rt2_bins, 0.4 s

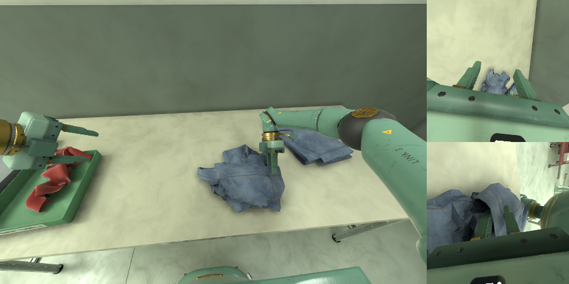R 443 -280 881, -69 1 -72, -72 1 69, 24. L 445 315 1087, 52 -37 -77, 62 -45 64, 66. Base. Head -6 46. Camera 146 -8 1378, 69 -7 -72, -10 -99 0

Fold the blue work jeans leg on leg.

0 127 128 127 128 128 128 141 128 128 128 128 128 128 101 128 128 128 128 128
